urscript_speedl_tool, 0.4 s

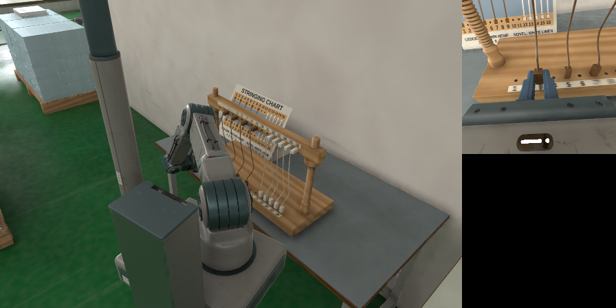R -82 872 1262, 72 36 59, 64 0 -77, 13. Base. Camera 977, 0 55 83, 100 0 0

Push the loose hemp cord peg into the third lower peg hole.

speedl(in_tool([0.032, 0.001, 0.049, 0.00, 0.01, 0.00]), a=5)
rq_move(255)
set_base([0.000, 0.000, 0.000])
